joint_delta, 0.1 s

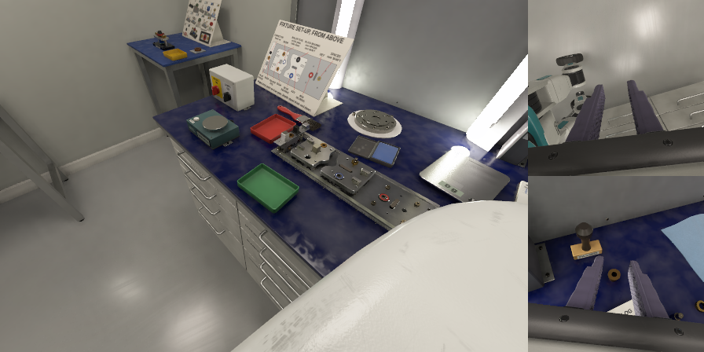R joints 94 109 -121 45 -124 43 77, -15 -993 62, -29 -72 -63, -93 38 0, 38. L joints 111 61 -93 125 107 -96 154, 351 238 179, 0 0 -100, 100 -3 0, 35. Torso joints 375. Base. Head -34 46. Camera 137 -46 486, 57 -39 -72, -57 -82 0

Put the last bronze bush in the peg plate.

R555485438460514480485500 L499500499500499501500500 B500500500
